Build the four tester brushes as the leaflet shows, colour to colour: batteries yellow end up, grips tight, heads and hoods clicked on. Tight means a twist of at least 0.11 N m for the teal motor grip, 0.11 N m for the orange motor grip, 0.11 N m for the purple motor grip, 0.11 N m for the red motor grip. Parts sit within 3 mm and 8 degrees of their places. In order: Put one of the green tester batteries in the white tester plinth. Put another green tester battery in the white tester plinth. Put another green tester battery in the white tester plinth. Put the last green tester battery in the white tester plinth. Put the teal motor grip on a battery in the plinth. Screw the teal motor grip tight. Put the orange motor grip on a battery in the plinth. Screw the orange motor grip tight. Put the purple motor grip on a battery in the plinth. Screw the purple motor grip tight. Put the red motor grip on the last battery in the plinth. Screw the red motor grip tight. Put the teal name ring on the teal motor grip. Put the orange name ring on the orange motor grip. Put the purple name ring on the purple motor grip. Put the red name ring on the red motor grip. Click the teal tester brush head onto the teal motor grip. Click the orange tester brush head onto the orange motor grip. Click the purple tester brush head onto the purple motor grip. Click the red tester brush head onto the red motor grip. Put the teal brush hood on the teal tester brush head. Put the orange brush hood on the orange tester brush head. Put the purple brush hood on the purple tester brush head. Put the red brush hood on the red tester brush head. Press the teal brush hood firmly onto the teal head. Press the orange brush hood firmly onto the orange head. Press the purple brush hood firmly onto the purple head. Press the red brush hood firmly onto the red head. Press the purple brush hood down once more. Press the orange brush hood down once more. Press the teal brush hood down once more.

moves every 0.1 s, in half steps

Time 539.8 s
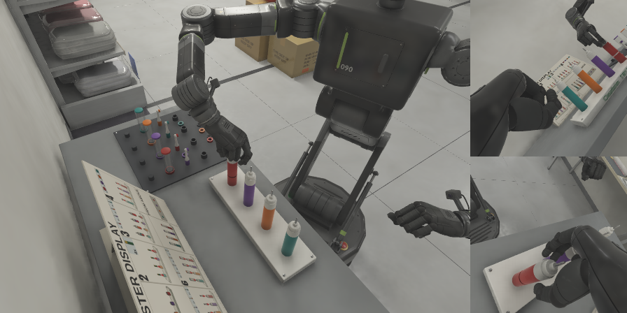C546 R502652393501600500594499465042t515518624i524575625m506575625r490540566l479539559e473593475 L596657340422561489562577485000t535435602i521458564m506460564r490462559l478463555e707603365

hold
R498498501
Rt500504500i500495500m500496500
hold
Rt500504500i500495500m500496500
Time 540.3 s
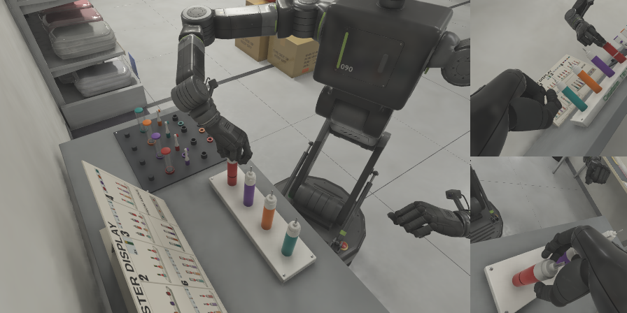C546 R502652393501600500595499467036t515521624i524571625m506572625r490540566l479539559e474594474 L596657340422561489562577484000t535435602i521458564m506460564r490462559l478463555e707603365

Rt500504500i500495500m500496500
Ri500495500m500496500
Rt500503500i500494500m500496500
Rt500503500i500494500m500496500
Rt500503500i500500499m500496500
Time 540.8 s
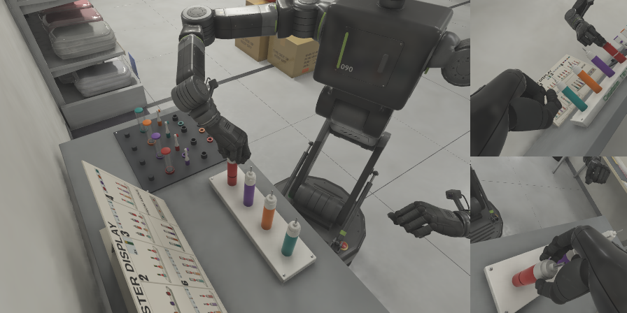C546 R502652393501600500595499467026t515525624i524565626m506566625r490540566l479539559e474593474 L596657340422561489562577484000t535435602i521458564m506460564r490462559l478463555e707603365

Rt500499500i499500499m500496500
Rm500495500
R498500501500508500500t501505499i499495499m500499499r500500499
R498500501500524500500t501511498i499493499m500497498r500500497l500500498
R497500503500548500500t501512498i499493499m500496498l501500497
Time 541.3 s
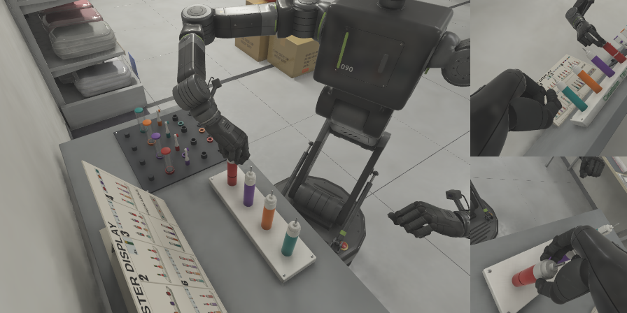C546 R502652393501600500590499456024t515526624i524565625m506564625r490540564l479539558e473593476 L596657340421561489562577485000t535435602i521458564m506460564r490462559l478463555e707603365

R498498504500570500500t501510498r500500497e497482557
R498498504500580500500t501510498i499492498m500495498r500500497l501500497
R500500503498582501500t502512497i499491497m500494497r500500497
R498500501498580501500t502514496i499490497m500493497r500500497l500500498
R498500501500576500500r500500497l500500498
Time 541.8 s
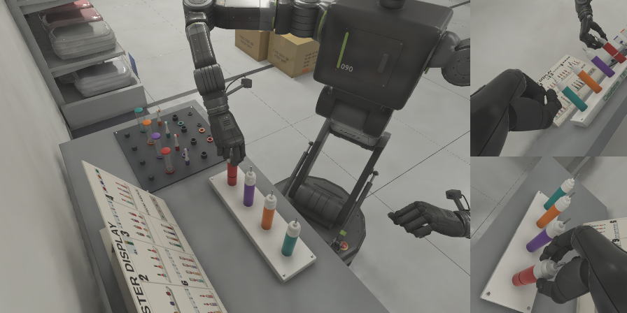C546 R500652393500600500540500408022t514527624i524564625m506564625r490540560l479539554e473589489 L596657340421561489562577484000t535435602i521458564m506460564r490462559l478463555e707603365

R500500503500574500500t503514497l500501498
R500498503500574500500r500501498l500501498e502518512
R500498503500578500500e500532500
R500498503500582500500
R500498503500584500500r499501499l500501499
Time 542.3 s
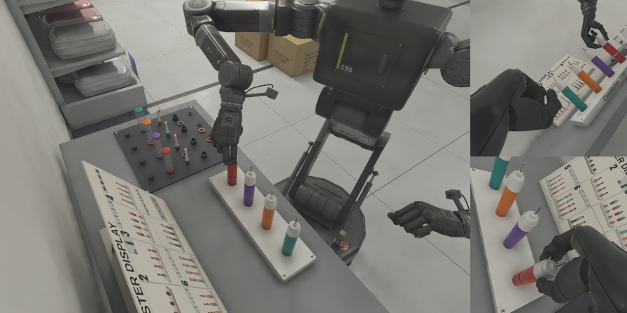C546 R500652393500600500472500404022t514527624i525564625m506564625r491541558l479540552e473593490 L596657340422561489562577485000t535435602i521458564m506460564r490462559l478463555e707603365

R498500501500586500500
R500500500501588502500
R500498500501586502500t503514496i498490497m500494498r500501499l500501499e505512414
R500498500501588502500e509502407
R500498500501586502500e515502408
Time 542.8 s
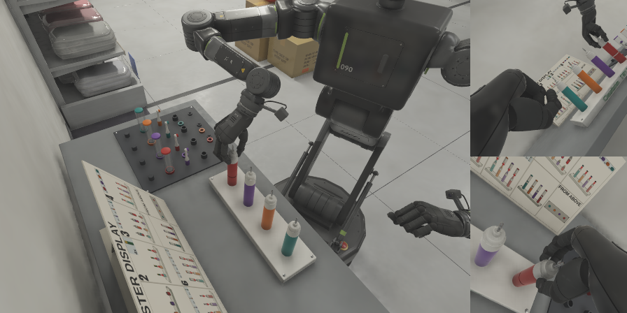C546 R499652394500600499412500452022t514526624i524564625m506564625r490542556l478542551e474596472 L596657340422561489562577484000t535435602i521458564m506460564r490462559l478463555e707603365

R501500502503586500500e518502411
R501498502503574500500e518488424
R501498502503554500500e516472441
R500498500503532500500e509474464
hold
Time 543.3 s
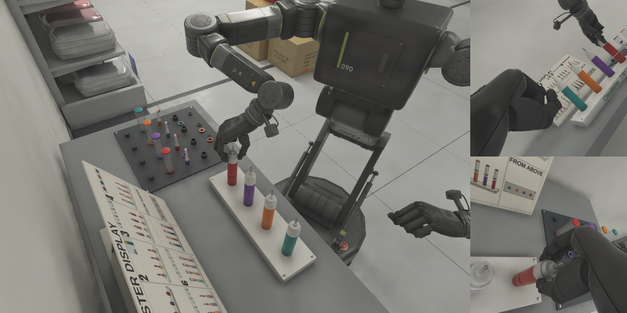C546 R500652395500600500400500500022t514526624i524564625m506563625r490542556l478542551e478592456 L596657340421561489562577485000t535435602i521458564m506460564r490462559l478463555e707603365

hold
Rt505515496m500495498r500501500
Rt504513497i498492498m500496499
R500498500500500500500t502505499i499497499m500498499
Rt499500500i500501500m500501500r500499500
Rt500499500m500501500
Rt500498500i500501500m500502500
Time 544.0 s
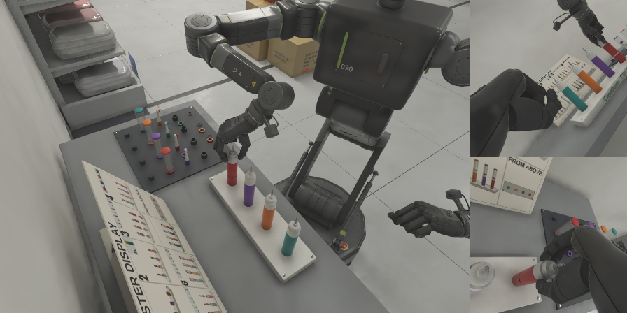C546 R500652395500600500400500500026t514525624i524566626m506565625r490542556l478542550e478592455 L596657340422561489562577484000t535435602i521458564m506460564r490462559l478463555e707603365

Rt500498500i500502500m500502500
Rt500496500i500505500m500505500l500500501
Rt501493500i500509500m500509500r500499502l500499503
Rt501496500r500499506l501497504
Rt501498500m500504500r500499505l500499504
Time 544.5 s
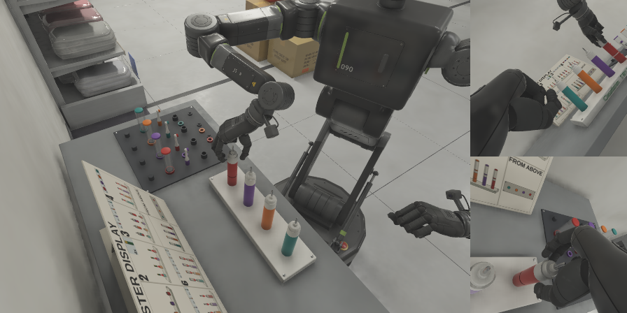C546 R500652395500600500400500500041t515519624i524575626m506575625r490541560l479540554e478592455 L596657340421561489562577485000t535435602i521458564m506460564r490462559l478463555e707603365

Rl500499502
Rr500500502l500500502
Rr500500502
R500500503500490500500r500500502l501500502e498486504
R500500503500478500500r500500502e494472512
R497498503500466500500r500500502l500500502e492472525
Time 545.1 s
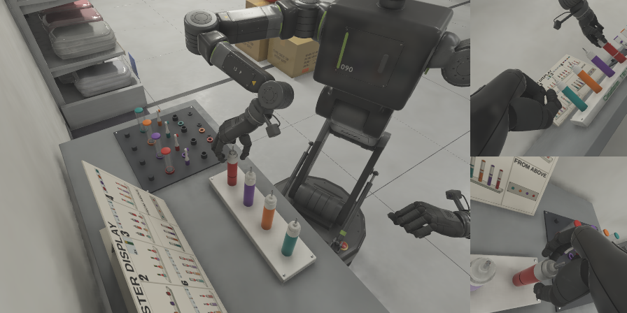C546 R500652395500600500400500492042t515518624i524575626m506575625r490541564l479539557e477589456 L596657340421561489562577485000t535435602i521458564m506460564r490462559l478463555e707603365

R497498503500454500500l500500502e489482540
R498500501499432498500r500500501e482496566
R498500501499408498500
R498500504500396500500
R500494503497394500500
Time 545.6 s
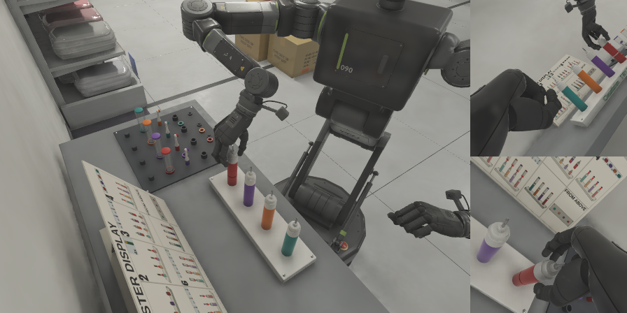C546 R499652394500600501427500432042t515518624i524575626m506575625r490541566l479539559e473587474 L596657340421561489562577484000t535435602i521458564m506460564r490462559l478463555e707603365

R501498502499400498500e496488591
R498498501499404498500e503484567
R499498498499414498500e503484544
R497498500499424498500
R497500500499432498500
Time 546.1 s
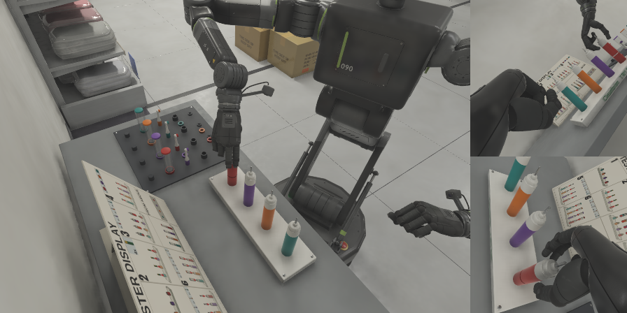C546 R500652393500600501500501400042t515518624i524575626m506575625r490541566l479539559e473584489 L596657340422561489562577485000t535435602i521458564m506460564r490462559l478463555e707603365

R497498500499434498500
R497500500499432498500
R499498498499430498500e497528484
R502498499500426500500e497550477
R501500502500414500500e500550459
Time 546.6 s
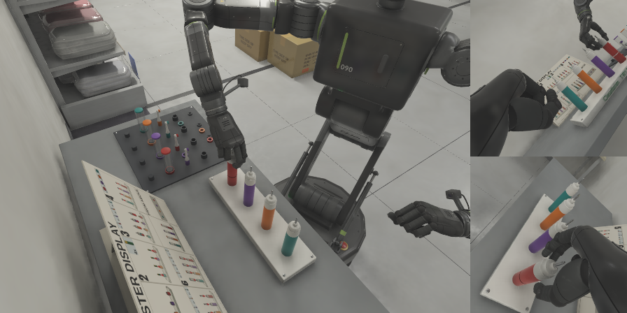C546 R501652393500600500558500419042t515518624i524575626m506575625r490541566l479539559e473589486 L596657340422561489562577484000t535435602i521458564m506460564r490462559l478463555e707603365

R500498500499406498500
R500498500499416498500
R501502502500440500500
R500498500498468501500
hold
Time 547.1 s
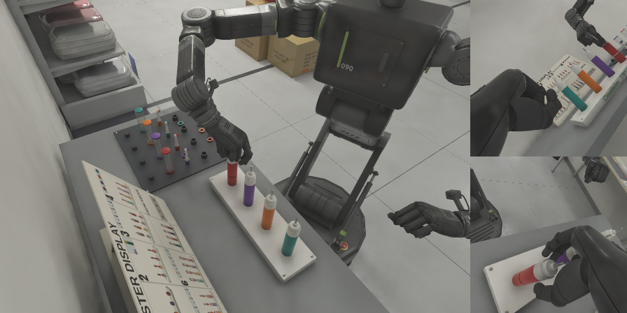C546 R502652393501600500595499467042t515518624i524575626m506575625r490541566l479539559e474595474 L596657340422561489562577485000t535435602i521458564m506460564r490462559l478463555e707603365

hold
Rt500503500i500496500m500497500
Rt500505500i500494500m500495500
Ri500494500
Rt500504500i499494500m500495500
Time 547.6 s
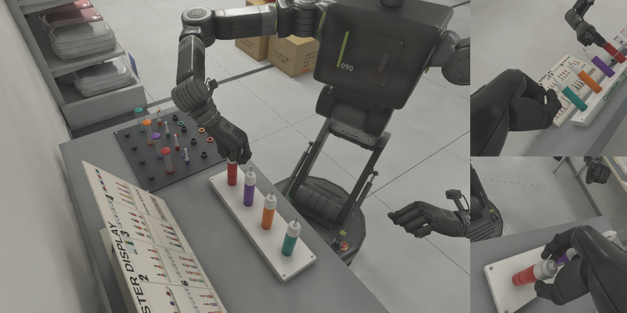C546 R502652393500600500595500468033t515523624i524570626m506571625r490541566l479539559e474595474 L596657340422561489562577484000t535435602i521458564m506460564r490462559l478463555e707603365

Rt500504500i500494500m500495500
Rt500504500i500494500m500495500
Rt500504500i500499499m500495500
Rt500499500m500495500
Rt500504499i499495499m500499499
Rt501510498i499492499m500497498r500500498l500500498
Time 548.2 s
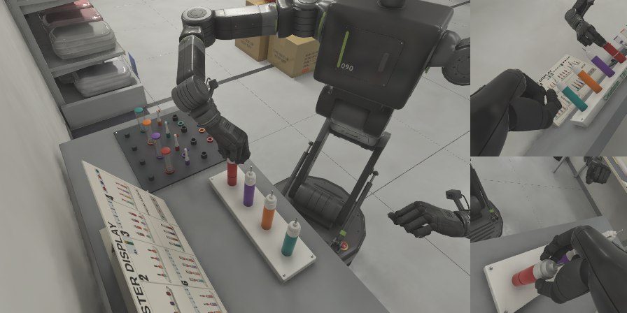C546 R502652393500600500595500468025t515525624i524565626m506565625r490541566l479539559e474594474 L596657340422561489562577484000t535435602i521458564m506460564r490462559l478463555e707603365

R500500503500504500500t501512497i499491499m500496498r500500497
R498500504500518500500i499492498l501500497
R498500504500538500500m500495498r500500497
R497500503500562500500t502512497r500500497l501501498e495486548
R497500503500578500500t503513497i498491498m499494498l500500498e497480557
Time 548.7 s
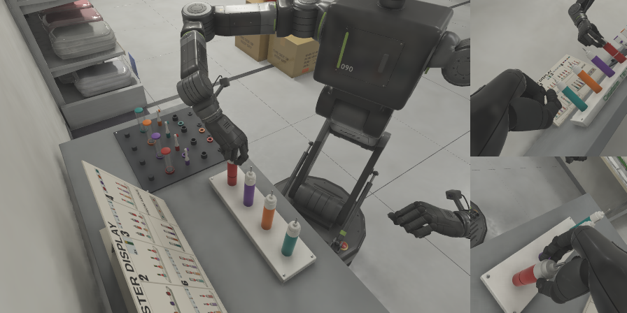C546 R501652393500600500579500439023t514527624i524564626m507565625r490541561l479540555e473593480 L596657340421561489562577485000t535435602i521458564m506460564r490462559l478463555e707603365

R497500503500582500500t503515497r500500497l500500498e500480557
R498500504500582500500t503515496i498490497m499493497l500500498
R500500503500578500500t502515496r500501497l500501498
R498500501500576500500l500501498
R500500503500576500500m500493498r499501498e501512514
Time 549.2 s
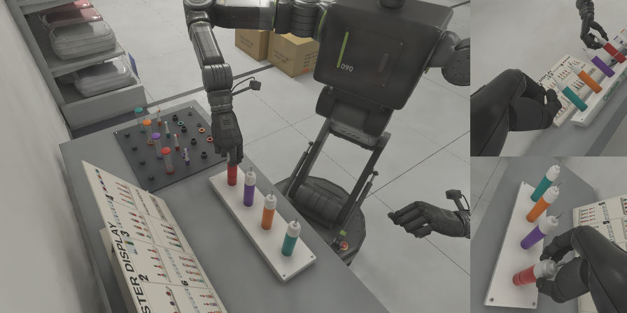C546 R500652393500600500520500402022t514527624i524565626m506564625r491541557l479541552e473589490 L596657340421561489562577484000t535435602i521458564m506460564r490462559l478463555e707603365

R500500503500578500500e502532506
R498500501500580500500r499501499l500501499e500532490
R498500501500582500500e499520470
R498500501498584501500e498518450
R500498500501588502500e500516433
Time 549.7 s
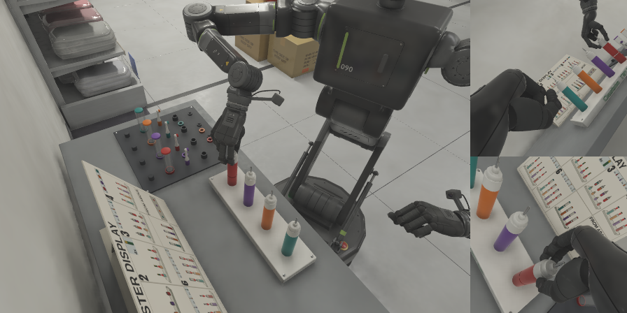C546 R499652394500600499449499414022t515527624i524564626m506564625r490542556l478542551e473595486 L596657340422561489562577484000t535435602i521458564m506460564r490462559l478463555e707603365

R500498500501588502500e502516421
R500498500500586500500e508508411
R500498500500586500500e511504409
R499498498503586500500e516508409
R499498498503580500500e518496418
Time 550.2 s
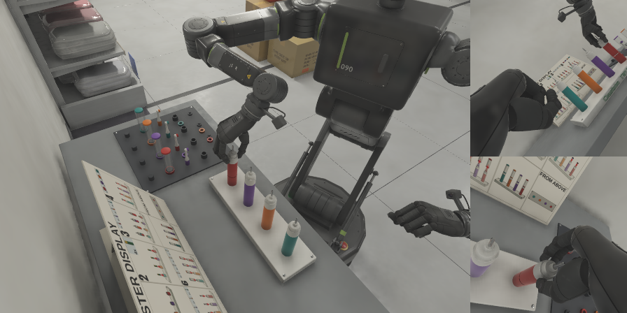C546 R499652395500600500403500475022t514526624i524564626m506564625r490542556l478542551e475598465 L596657340422561489562577484000t535435602i521458564m506460564r490462559l478463555e707603365

R500498500503562500500e515476436
R498498501500542500500e511470457
R498498501500520500500
hold
hold
Rt503511497i499494498m500496498r500501500
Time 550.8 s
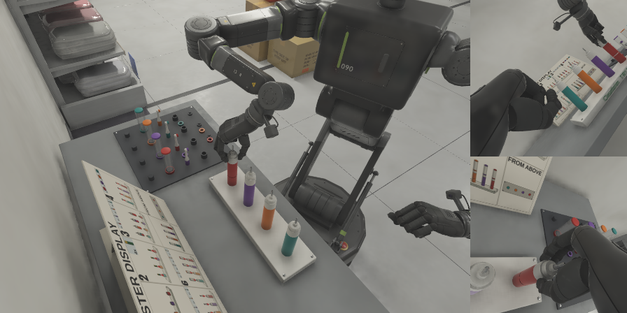C546 R500652395500600500400500500023t514526624i524564626m506564625r490542556l478542551e478594456 L596657340421561489562577484000t535435602i521458564m506460564r490462559l478463555e707603365

Rt501504499i500498499m500499499
Rt500499500i500501500m500501500r500499500
Ri500501500m500501500r500499500
Rt500499500i500502500m500502500
Rt500498500i500502500m500502500
Rt500495500i500506500m500506500r500500501l500500501
Rt501493500i500509500m500509500r500500503l500499504
Rt501496500r500499504l500499503
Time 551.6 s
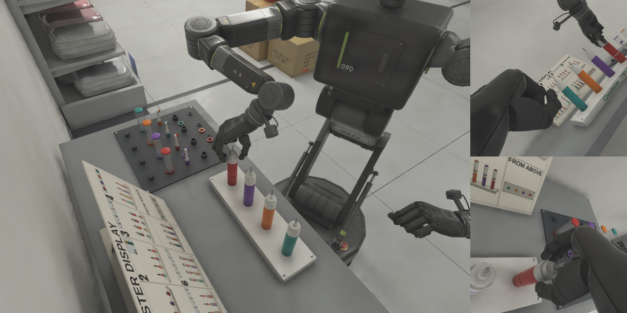C546 R500652395500600500400500500037t514520624i524571626m506571625r490542558l478541552e478594456 L596657340421561489562577485000t535435602i521458564m506460564r490462559l478463555e707603365

Rt501499500r500499507l501498505
R500500503500498500500m501501500r500499505l500500503
R498500501500490500500r500500504l500500503e498486504
R498502501500478500500r500500502l500500502e494472512
R498500501500464500500r500500502e490472526
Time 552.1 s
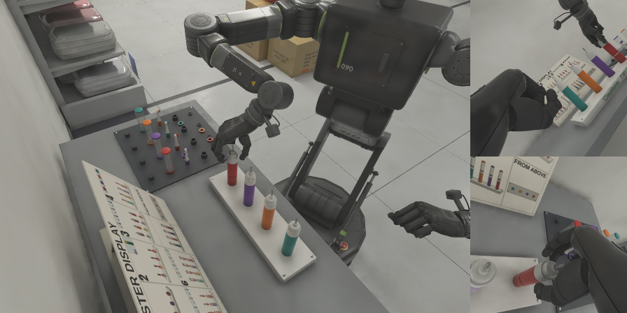C546 R499652394500600500400500492042t514519624i524575626m507575625r490541565l478540558e477591457 L596657340421561489562577484000t535435602i521458564m506460564r490462559l478463555e707603365

R498500504500450500500l501499502e487482541
R498498504500428500500e482494569
R498498501499408498500
R498498501499396498500
R500498503500394500500
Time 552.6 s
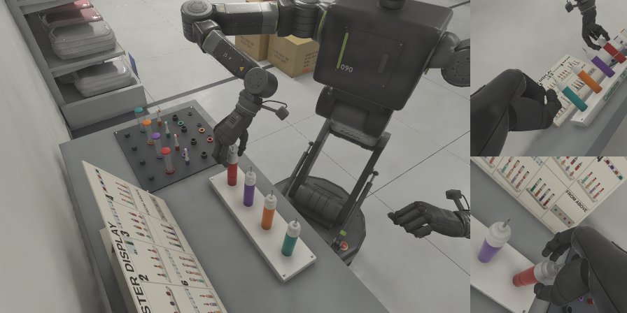C546 R499652394500600500428500430042t514519624i524575626m507575625r490540566l479539560e473589475 L596657340421561489562577484000t535435602i521458564m506460564r490462559l478463555e707603365

R500498503500400500500e499488584
R498498501499406498500e502484566
R497498500499414498500e503484544
R497498500499424498500e502486524
R499498498499430498500
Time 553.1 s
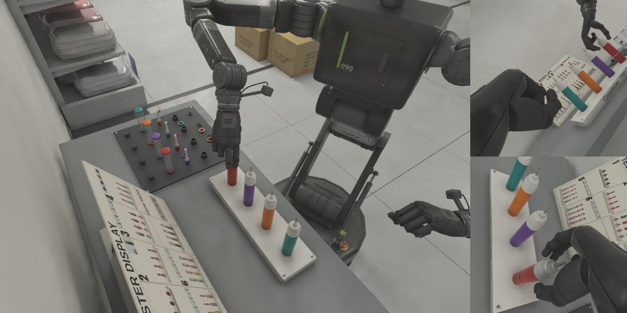C546 R500652393499600501502501400042t514519624i524575626m507575625r490540566l479539560e473585490 L596657340422561489562577484000t535435602i521458564m506460564r490462559l478463555e707603365

R499498498499432498500
R497498500499432498500
R498500501499432498500e499526483
R500500500499426498500e498550473
R501500502500410500500e499552454
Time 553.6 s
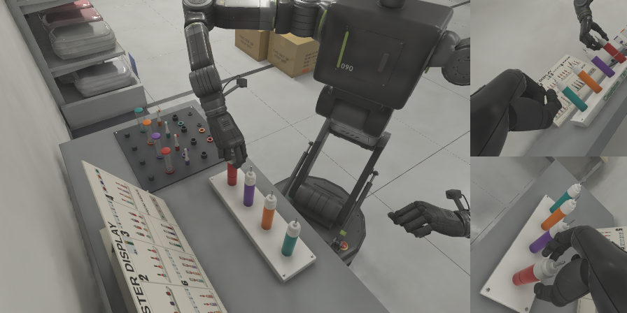C546 R500652393500600500560500420042t514519624i524575626m507575625r490540566l479539560e473590486 L596657340422561489562577484000t535435602i521458564m506460564r490462559l478463555e707603365

R501500502500406500500
R500496500499420498500
R500498500500446500500
R501500502500474500500
hold
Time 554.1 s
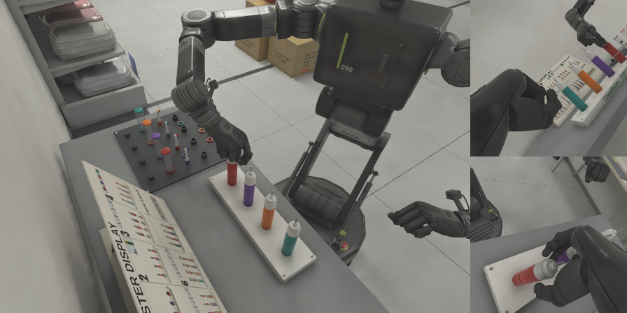C546 R502652393501600500594499467042t514519624i524575626m507575625r490540566l479539560e474596474 L596657340422561489562577485000t535435602i521458564m506460564r490462559l478463555e707603365

hold
Rt501504500i500495500m500496500
Rt501505500i500494500
Ri500494500m500495500
Rt500504500i500494500m500495500
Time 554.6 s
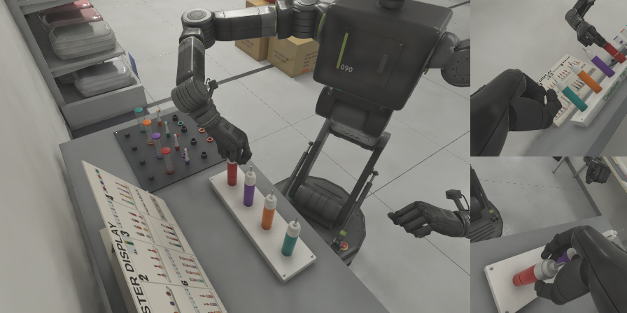C546 R502652393501600500594499467033t515523624i524570626m507571625r490540566l479539560e474596474 L596657340422561489562577484000t535435602i521458564m506460564r490462559l478463555e707603365

Rt500504500i500494500m500495500
Rt500504500i500494500m500495500
Rt500504500i499499499m500495500
Rt500501500i499497499m499500500
Rt500506499i499495499m500498499r500500499l500500499
Rt501512497i499492498m500496498r500500497l500500497
Rt501516495i499490497m500493497
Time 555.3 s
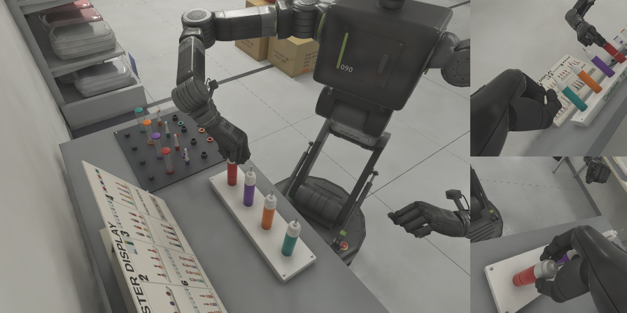C546 R502652393501600500594499467024t515526625i524565626m506565625r490540565l479539558e474596474 L596657340422561489562577484000t535435602i521458564m506460564r490462559l478463555e707603365

Rr500500497l501500497
R498498501500506500500t501516496i498490498m499493498r500500497
R498498501500522500500l501501498
R498498501500542500500t501515496i498490497r500500497l500500498
R498498501500564500500e498486551
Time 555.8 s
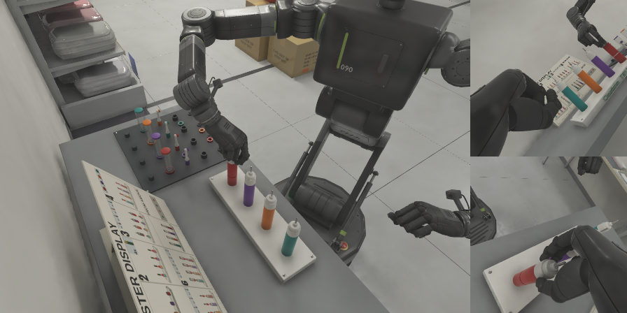C546 R501652393501600500588499453023t515527624i524564626m506565625r490540561l479540555e473596478 L596657340421561489562577484000t535435602i521458564m506460564r490462559l478463555e707603365

R498498501500578500500r500501497l500500498e498478558
R498498501498582501500
R498498501498582501500
R498498501500578500500r500501498l500501499
R498498501500574500500
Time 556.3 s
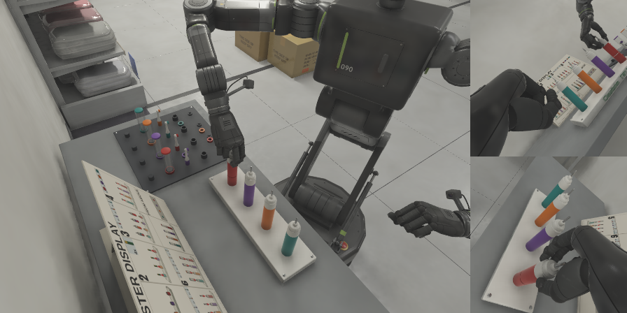C546 R501652393500600500536500407023t515527624i524564626m506565625r490541558l479540552e473591490 L596657340421561489562577484000t535435602i521458564m506460564r490462559l478463555e707603365

R497498503500574500500
R498498501500574500500r499501499l500501499
R498498501500578500500
R497498500500582500500
R497498500500586500500
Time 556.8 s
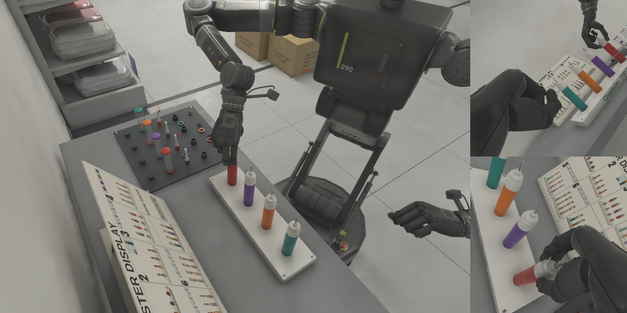C546 R500652393500600500469500405022t515527624i524564626m506565625r490542556l478541551e473593488 L596657340422561489562577484000t535435602i521458564m506460564r490462559l478463555e707603365

R498498501500588500500
R498498501500586500500
R497498503501586502500
R497498503501586502500e513510412
R497498503503588500500e516506412
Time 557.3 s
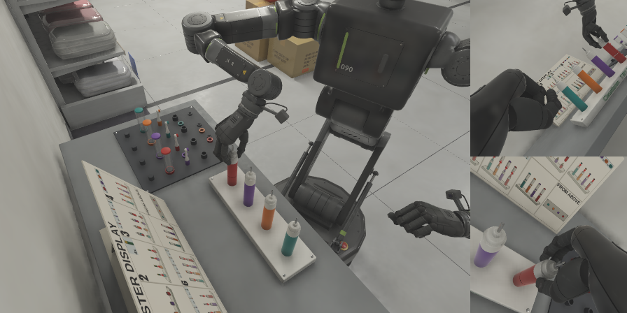C546 R499652394500600499411500455022t515527624i524564626m506564625r489542556l478541551e475597469 L596657340422561489562577484000t535435602i521458564m506460564r490462559l478463555e707603365

R498498501502578499500e516492422
R498498501500560500500e513476440
R498496501501538502500e511472460
R500496503501516502500e506484482
R500496503500504500500
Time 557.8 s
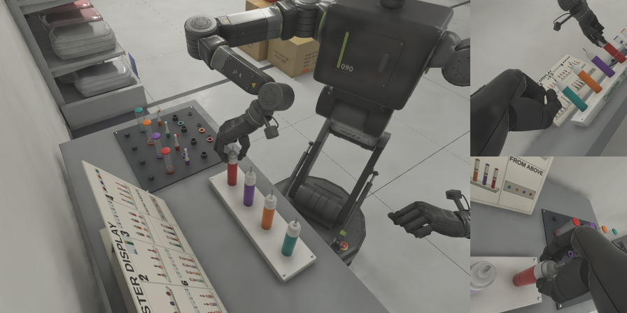C546 R500652395499600500400499500022t514527624i524564625m506564625r489542556l478541551e478594455 L596657340422561489562577484000t535435602i521458564m506460564r490462559l478463555e707603365

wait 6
Rt501508498i499495499m500497499
Rt499500500i500499500m500499500
Rt500499500i500501500m500501500
R498496504t500499500i500502500m500502500
Rt500498500i500502500m500502500
Rt500498500i500503500m500503500
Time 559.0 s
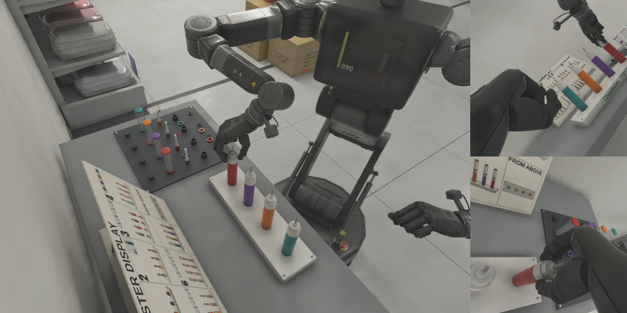C546 R500652395500600500400500500028t514524624i524566626m506567625r489542556l478541551e478593456 L596657340422561489562577484000t535435602i521458564m506460564r490462559l478463555e707603365

Rt501492500i500509500m500508500r500500503l500500502
Rt501494500r500499504l500499503
Rt501497500r501497504l501498506
Rm501502500r500499505
Rr500499505l500500503
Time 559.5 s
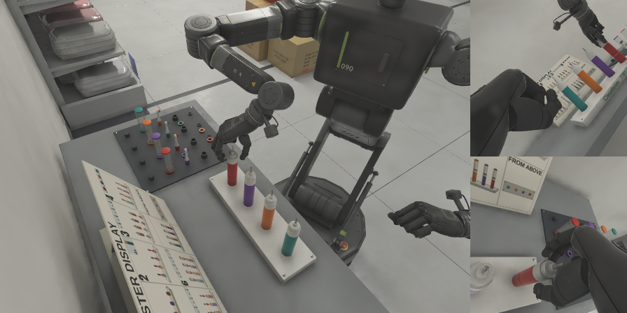C546 R500652395500600500400500500042t515518624i524575626m506575625r490540561l479540557e478593456 L596657340422561489562577485000t535435602i521458564m506460564r490462559l478463555e707603365

Rr500500504l500500502
R500498500500494500500
R500500500500484500500e495476507
R498500501500470500500r500500501l500500501e492468519
R498500501500456500500e489476534
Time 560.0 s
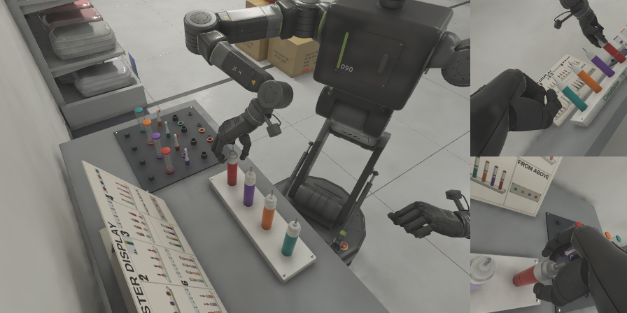C546 R500652395500600500401500488042t515518624i524575626m507575626r490540565l478539559e477590457 L596657340421561489562577485000t535435602i521458564m506460564r490462559l478463555e707603365

R500498503499438498500
R498500504499416498500
R498498504500400500500
R500498503500394500500
R498498501499396498500
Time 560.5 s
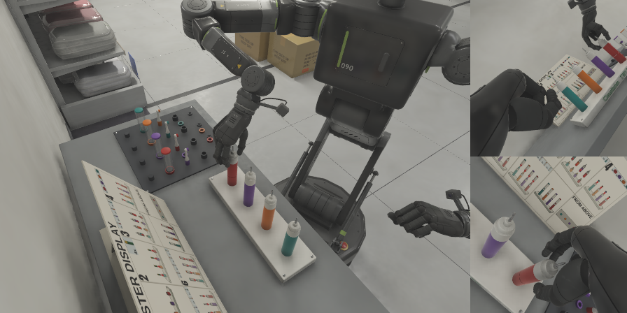C546 R500652394500600501436501423042t515518624i524575626m507575626r490540566l478540559e473588478 L596657340421561489562577484000t535435602i521458564m506460564r490462559l478463555e707603366

R498498501499402498500
R498498501499410498500
R498498501499420498500
R497496500497428497500
R499498498499432498500e500488500
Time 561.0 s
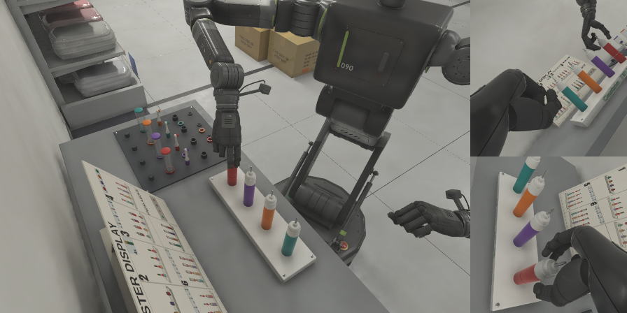C546 R500652393500600501509501400042t515518624i524575626m507575626r490540566l478540559e473586490 L596657340421561489562577484000t535435602i521458564m506460564r490462559l478463555e707603366

R497498500497432500500e500494490
R499498498497430500500e497512484
R500498500499428498500e498540478
R501498502500418500500e498556463
R498498501500406500500
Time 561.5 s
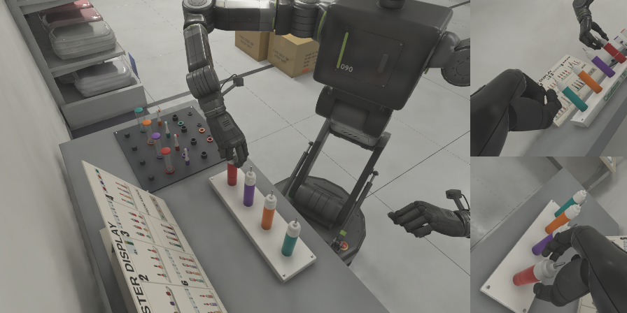C546 R501652393500600500568500427042t515518624i524575626m507575626r490540566l478540559e473591485 L596656340421561489562577484000t535435602i521458564m506460564r490462559l478463555e707603365

R500502500500414500500
R500496497499434498500
R500498500500462500500
hold
R500498503500498500500
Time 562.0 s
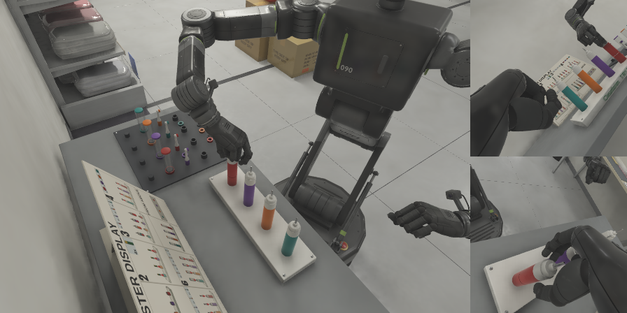C546 R502652393500600500595499467042t515518624i524575626m507575626r490540566l478540559e473595474 L596657340422561489562577485000t535435602i521458564m506460564r490462559l478463555e707603365

Rt500502500i499496500m500497500
Rt500505500i499493500m500495500
Rt500505500m500495500
Rt500505500i500493500m500494500
Rt500504500i500493500m500494500
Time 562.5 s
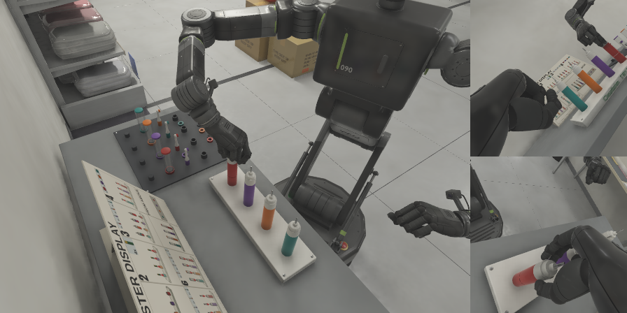C546 R502652393501600500595499468030t515524624i523568626m507569626r490540566l478540559e473595474 L596657340422561489562577484000t535435602i521458564m506460564r490462559l478463555e707603365

Rt500504500i500493500m500494500
Rt500505500i500498499m500494500
Rt500504499i500495498m500498499
Rt501510498i499493498m500496498r500500498l501500498
Rt501514496i499491498m499494497r500500497
R498500501500502500500r500500497l501500497
